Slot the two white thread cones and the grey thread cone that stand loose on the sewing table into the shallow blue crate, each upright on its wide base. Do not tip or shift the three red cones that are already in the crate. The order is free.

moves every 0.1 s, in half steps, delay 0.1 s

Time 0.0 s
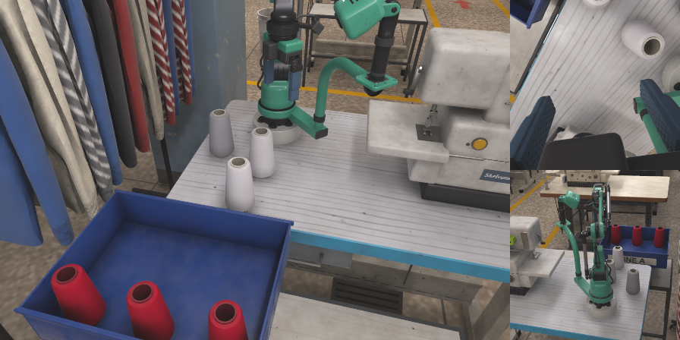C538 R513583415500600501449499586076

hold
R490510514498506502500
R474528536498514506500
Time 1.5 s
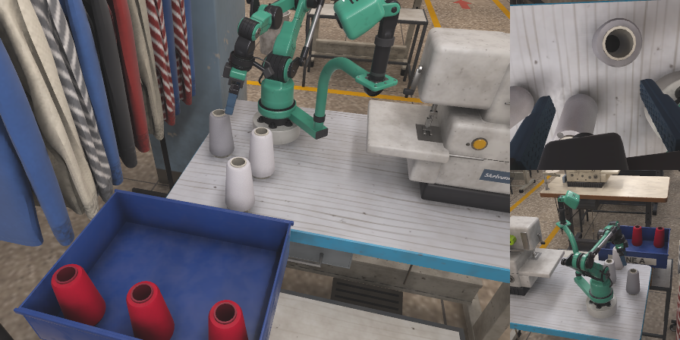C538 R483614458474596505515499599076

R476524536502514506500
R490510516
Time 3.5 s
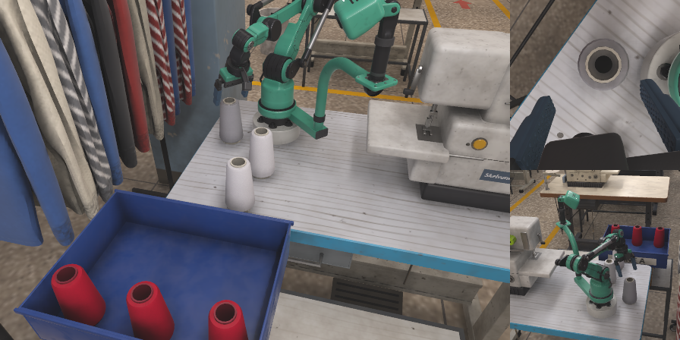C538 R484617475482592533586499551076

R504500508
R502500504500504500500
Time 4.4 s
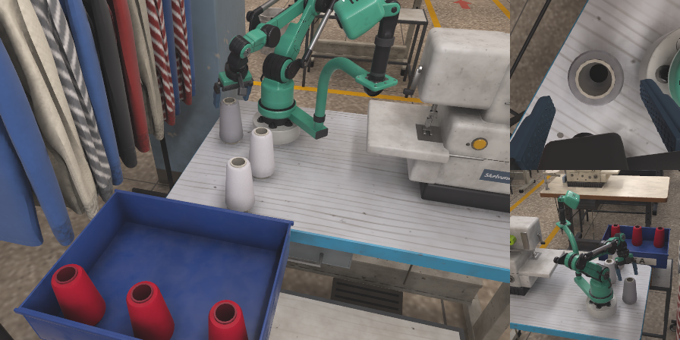C538 R483624479484592535589498545076

R492546520
R494534514
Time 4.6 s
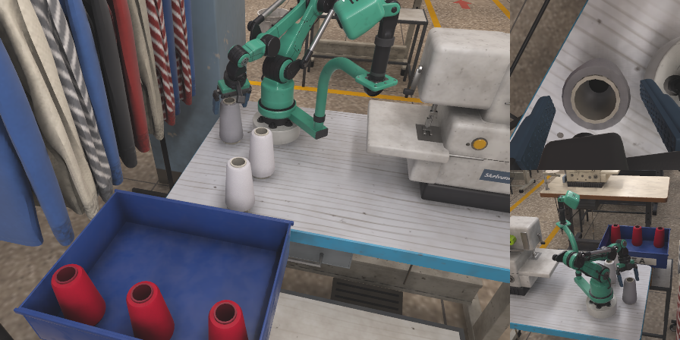C538 R482630481484592535589498545076

R498516506
R498504502
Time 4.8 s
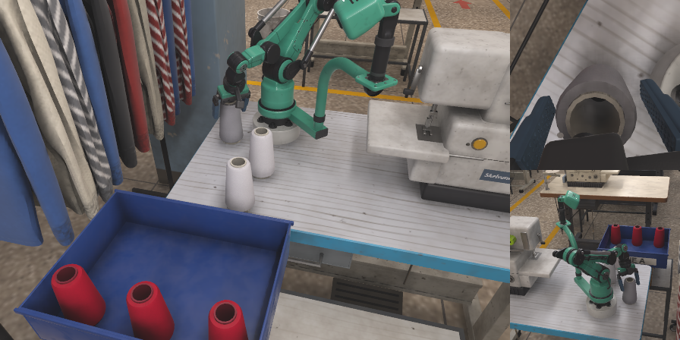C538 R482633483484592535589498545076

R500500500
R500500500500500500460
R500502500500500500460
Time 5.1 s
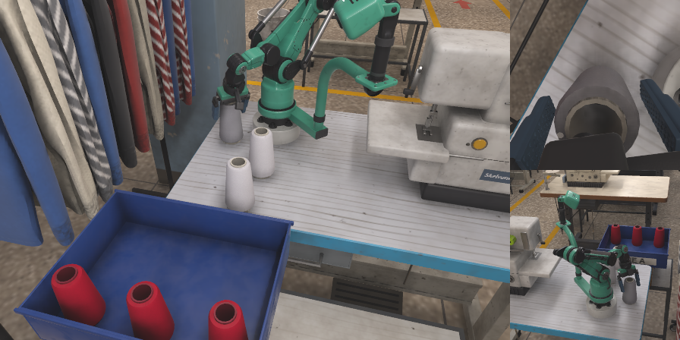C538 R482633483484592535589498546076

R500502500500500500460
R500500500500500500460
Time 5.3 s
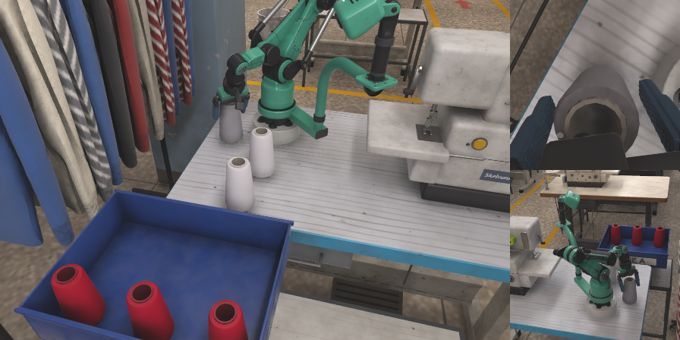C538 R482634483484592535589498546055

R500500500500500500490
R500500500500500500490
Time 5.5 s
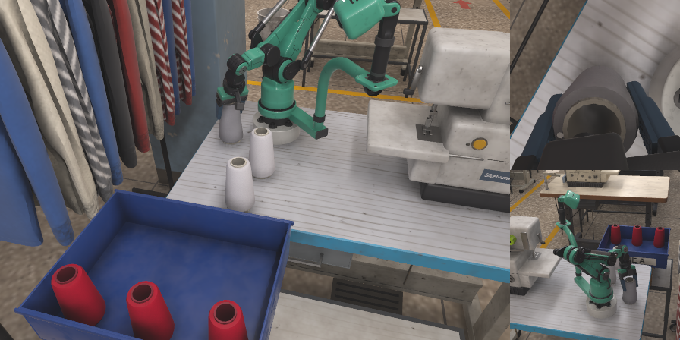C538 R482634483484592535589498546054

R500488500500500500490
R498468502
R498450502
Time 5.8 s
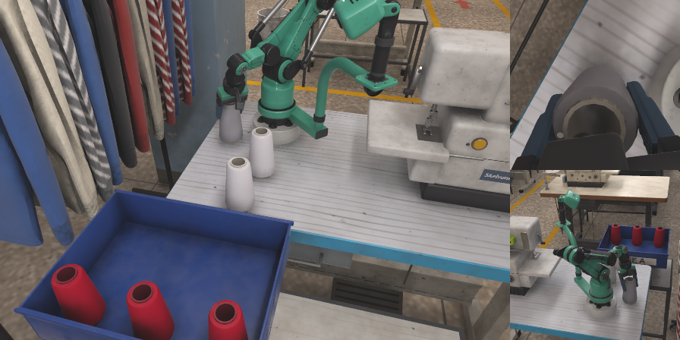C538 R482632483484592535589498546054

R500440500
R502450500
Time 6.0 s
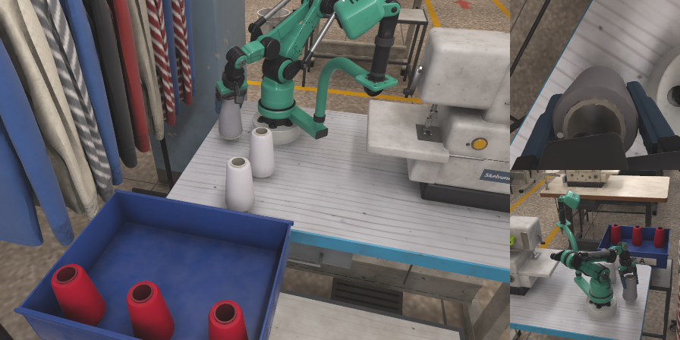C538 R482626483484592535589498546054

R502474500
hold
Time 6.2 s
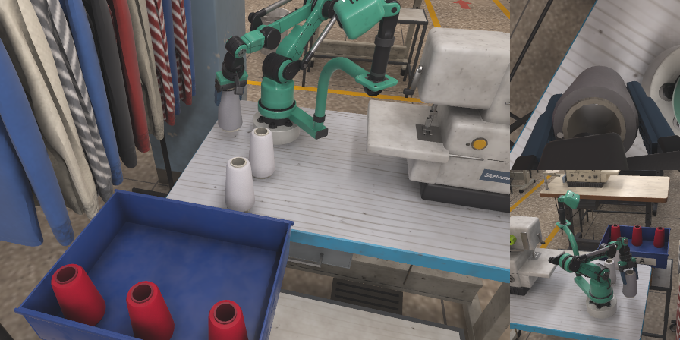C538 R482622483484592535589498546054

hold
hold
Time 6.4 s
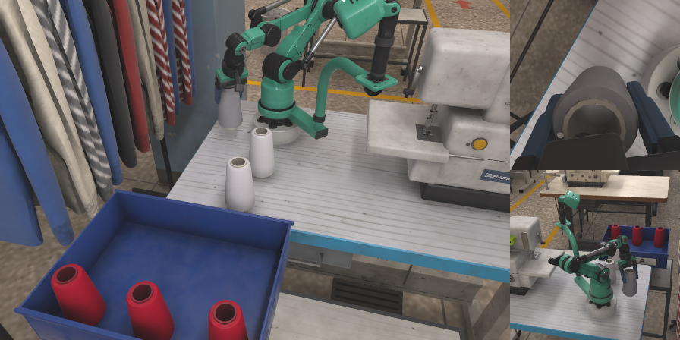C538 R482621483484592535589498546054

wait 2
R482496464500488500500
R463492428500476500500
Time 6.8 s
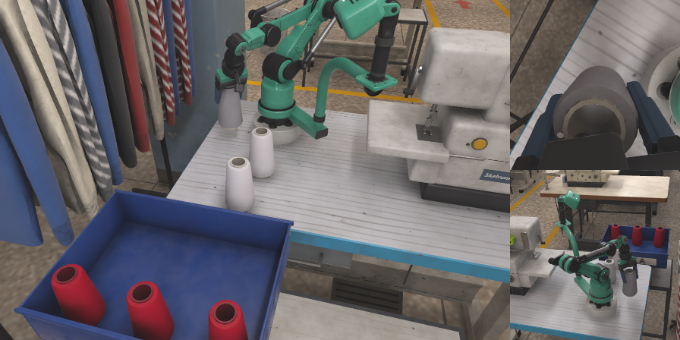C538 R482621483484592535589498546054

R453488409500466500500
R449486401498462500500
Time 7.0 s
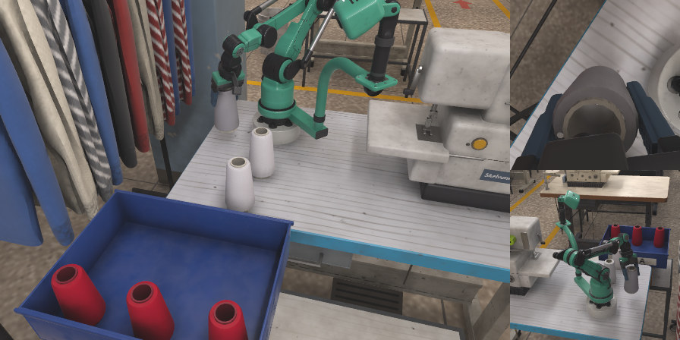C538 R477620474480592534583498555054

R451486401498460500500
R453486403500458500500
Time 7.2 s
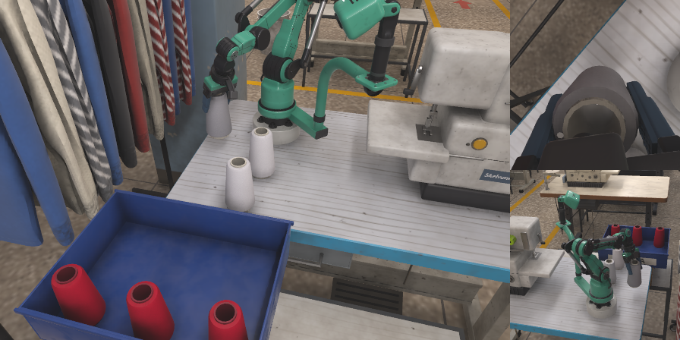C538 R472619463476592530575498566054

R455488409500460500500
R457488408500458500500
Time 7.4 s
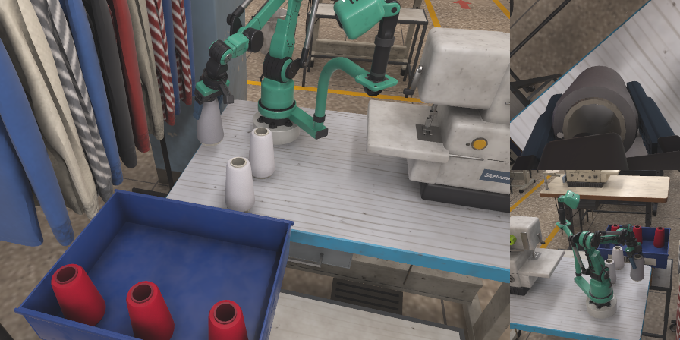C538 R467618453472592527564498576054

R459488412498460500500
R459488412498460502500
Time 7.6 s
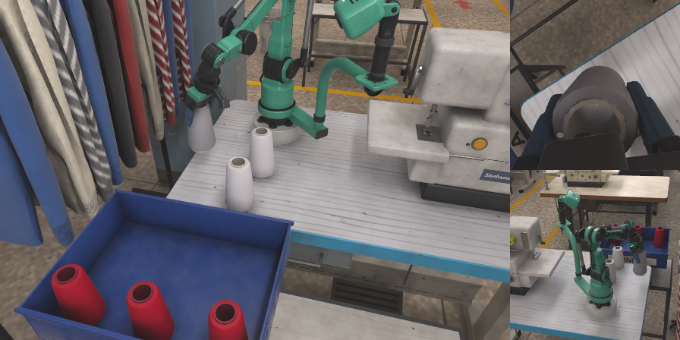C538 R462616444468592522553498585054

R459490414500460502500
R459490414500458500500
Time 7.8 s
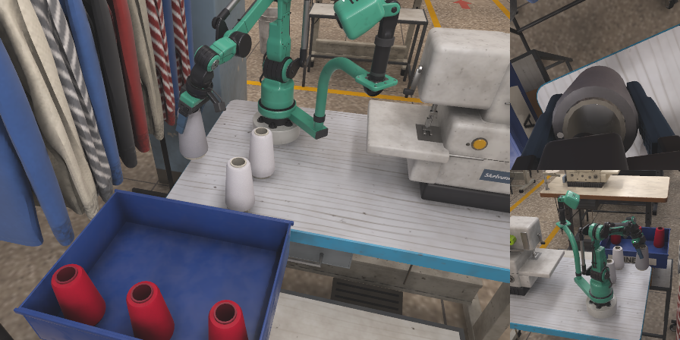C538 R458615435465592517540498591054

R459490416500458500500
R459488416500460500500
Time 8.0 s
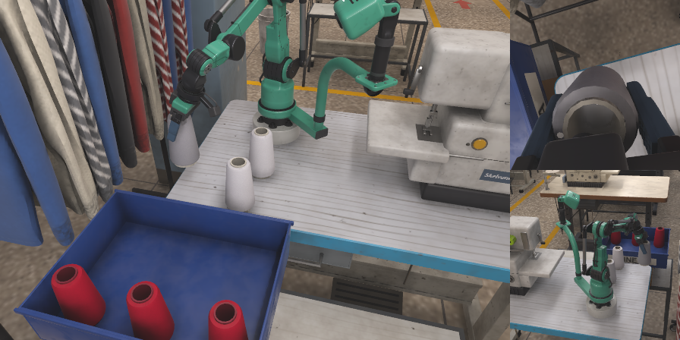C538 R454615426463592512527498596054

R459488416500460500500
R459488416498458500500
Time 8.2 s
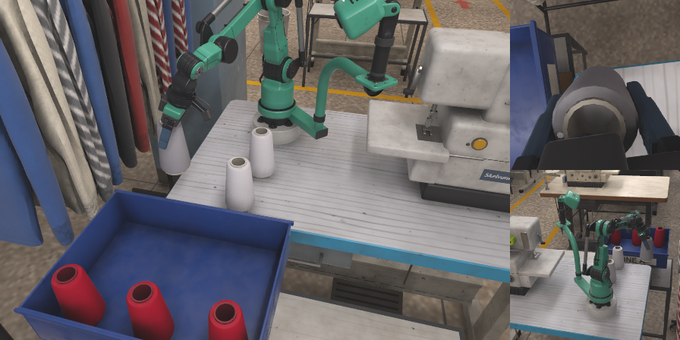C538 R449614417462592507513498599054

R459488414498458500500
R457490412500460500500
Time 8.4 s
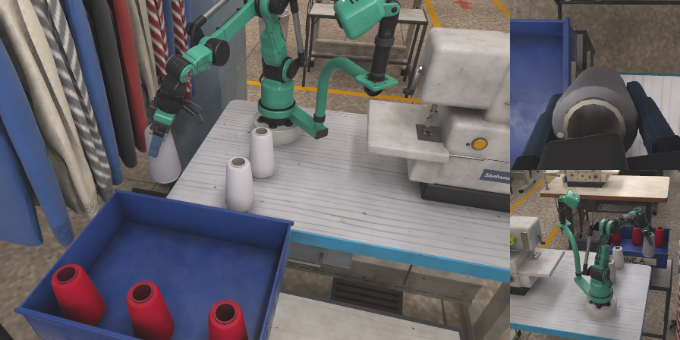C538 R445613409462592501498498600054

R457496408500460500500
R459510408498458500500
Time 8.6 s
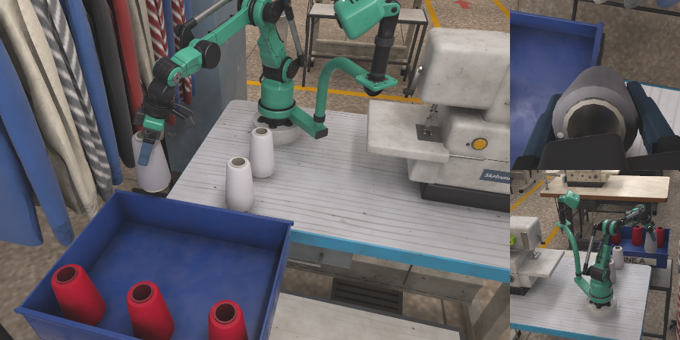C538 R441612399462592496484498599054

R467544420498458502500
R475576438500460502500
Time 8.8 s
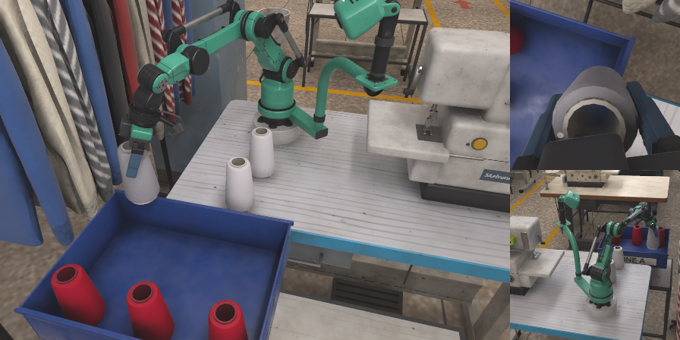C538 R437614390463592490469499595054

R488594464500468500500
R494596486500476500500
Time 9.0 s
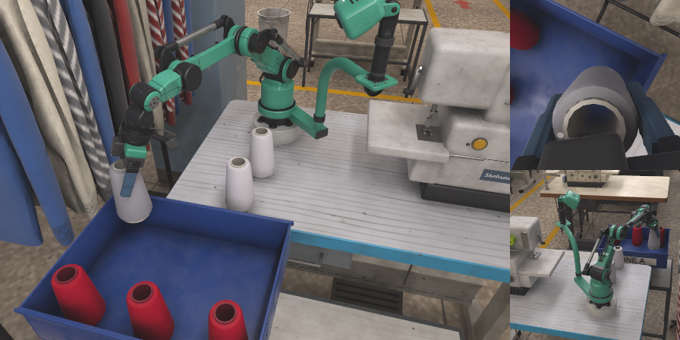C538 R435623384464592485456498590054

R498582498500488500500
R498566500
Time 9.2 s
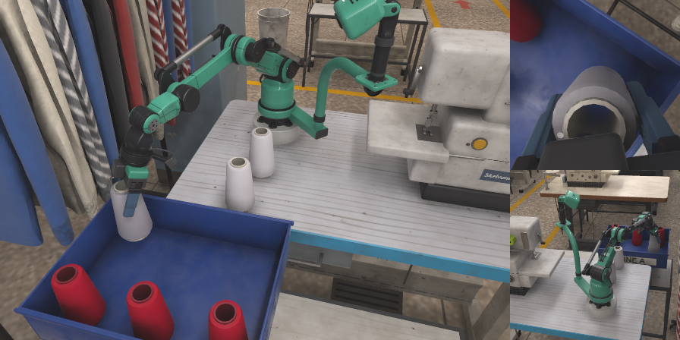C538 R434633383465592482450498587054

R500550500
R500534500
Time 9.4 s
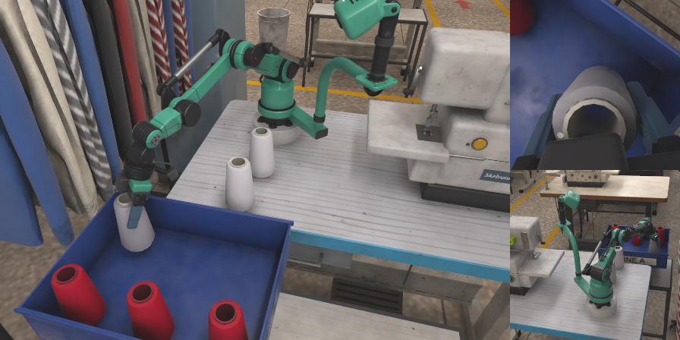C538 R434640383466592482450498586054

R500518500
hold
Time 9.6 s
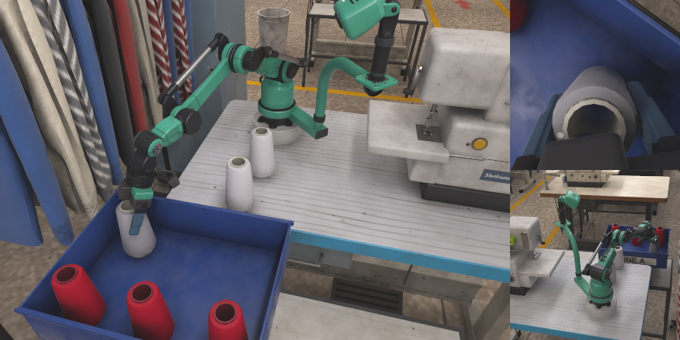C538 R434643383466592482450498586054

hold
hold
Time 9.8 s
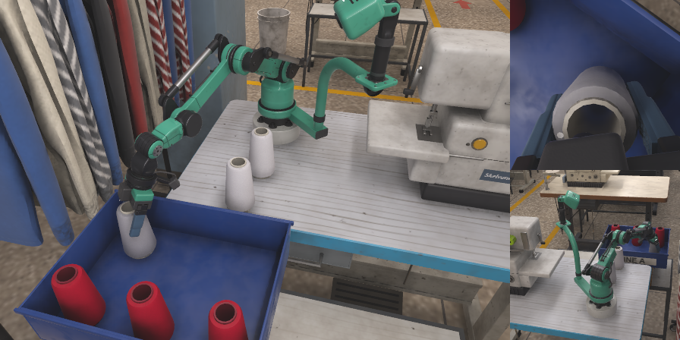C538 R434643383466592482450498586054

R500502500500500500522
hold
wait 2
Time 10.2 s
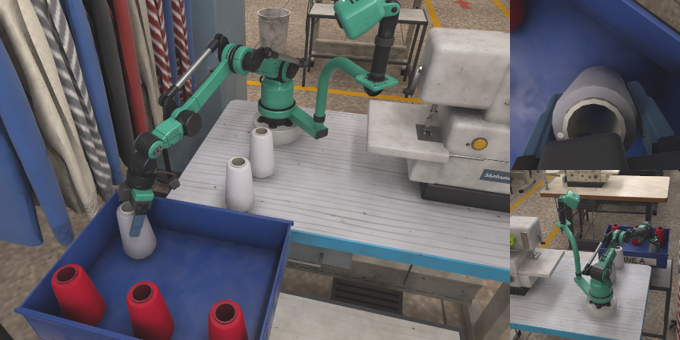C538 R434643383466592482450498586066

hold
hold
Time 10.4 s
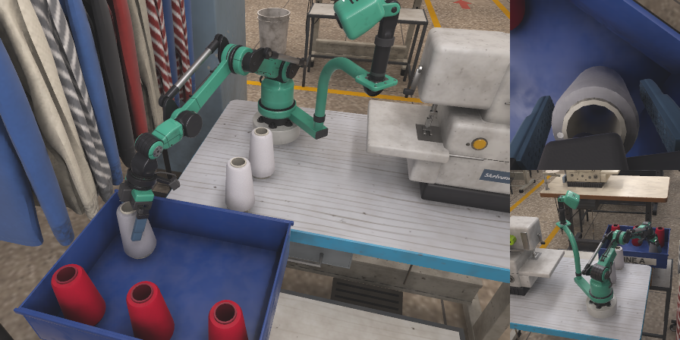C538 R434643383466592482450498586076

R506486504
R516458508
R526432514500496498500
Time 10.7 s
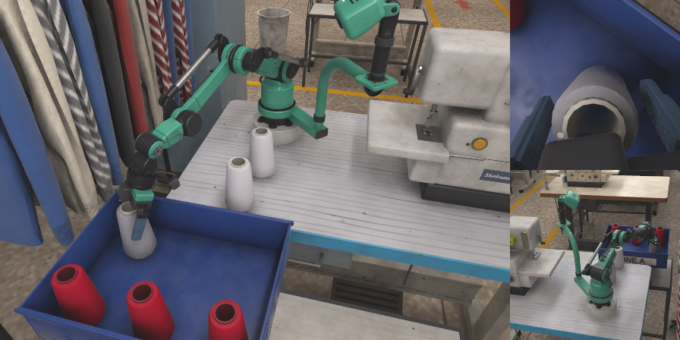C538 R435641383466592482450498586076

R534416520502488496500
R546410525504482496500
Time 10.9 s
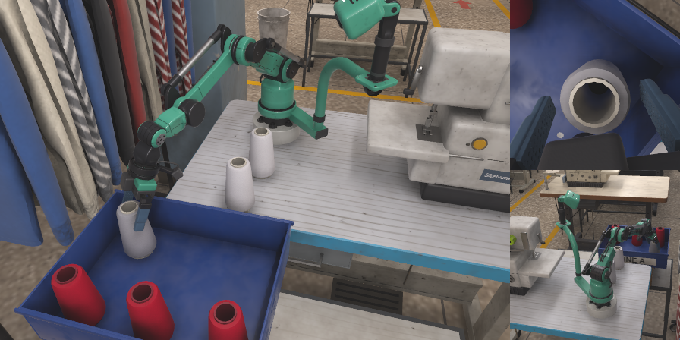C538 R438633385467592481448499585076

R560412529506476494500
R570426531506472494500
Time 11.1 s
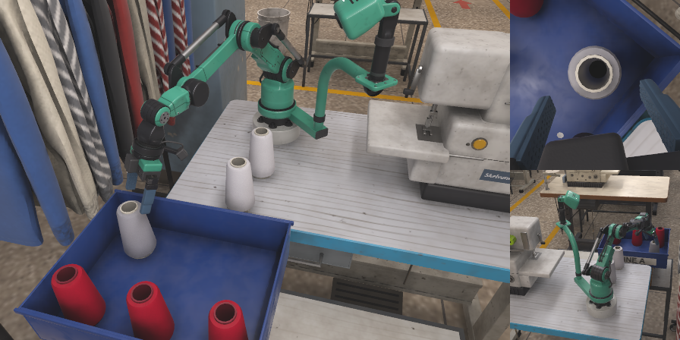C538 R443623388470593480442498581076

R576434535506470494500
R582446539506470492500
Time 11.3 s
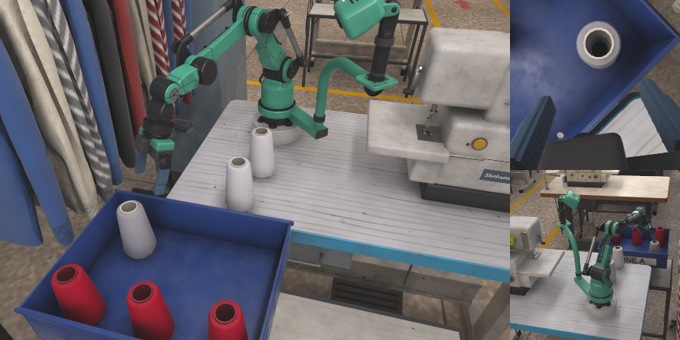C538 R451616391474594479433498575076

R589460545508470492500
R595478545508468494500
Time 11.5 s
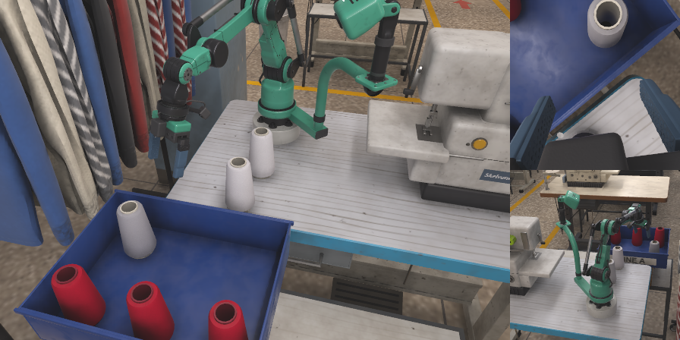C538 R460610395479595479426499567076

R599498545508470494500
R596518543508472494500
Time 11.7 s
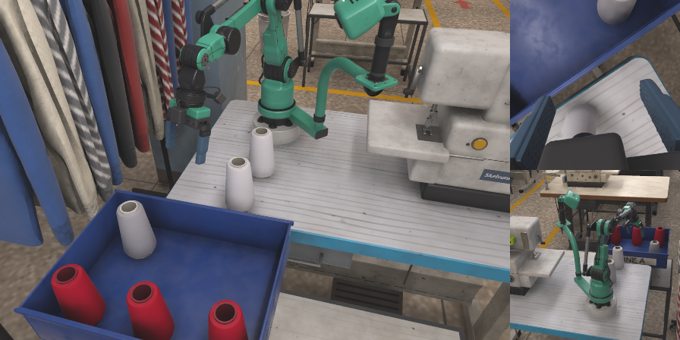C538 R471608400483596479418498558076

R590532543508472496500
R578538541506476496500
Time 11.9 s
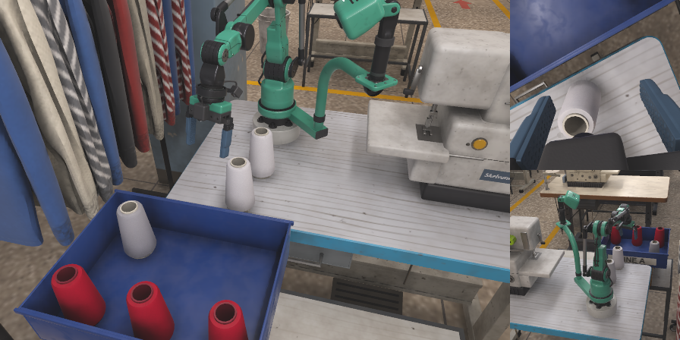C538 R481611405487597480413498549076

R564536535506482496500
R542526524504488498500
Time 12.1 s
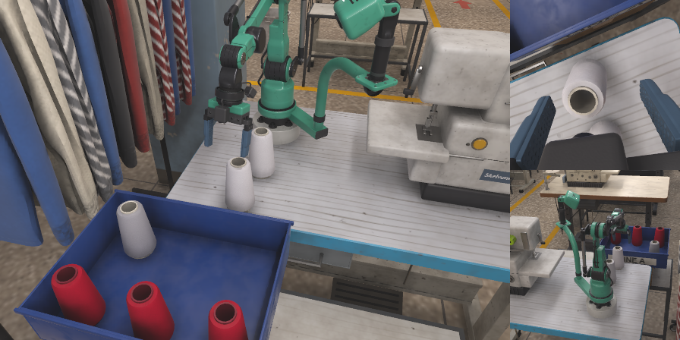C538 R489615409490598481409498542076

R520512510
hold
